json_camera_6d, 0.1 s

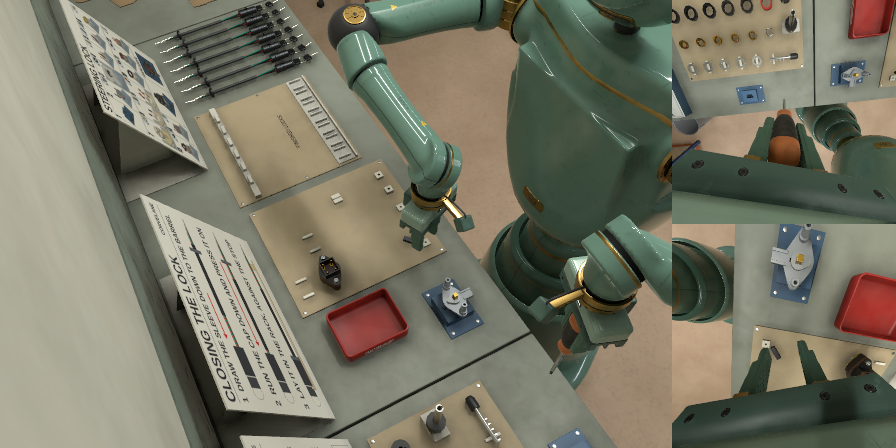R 168 23 1209, 4 58 82, -64 64 -43, 37. L 335 153 893, 5 56 82, -12 -82 56, 29. Base. Camera 1919, -5 -57 -82
{"right": {"position": [0.168, 0.023, 1.209], "rotation": [0.771, 0.502, -0.391, -0.635, 0.644, -0.426], "gripper": 0.037}, "left": {"position": [0.335, 0.153, 0.893], "rotation": [-0.991, 0.127, -0.028, -0.121, -0.816, 0.565], "gripper": 0.029}, "base": [0.000, 0.000, 0.000]}

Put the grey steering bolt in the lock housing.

{"right": {"position": [0.148, -0.007, 1.244], "rotation": [0.876, 0.374, -0.303, -0.480, 0.732, -0.484], "gripper": 0.037}, "left": {"position": [0.335, 0.153, 0.893], "rotation": [-0.991, 0.128, -0.030, -0.122, -0.814, 0.567], "gripper": 0.000}, "base": [0.000, 0.000, 0.000]}
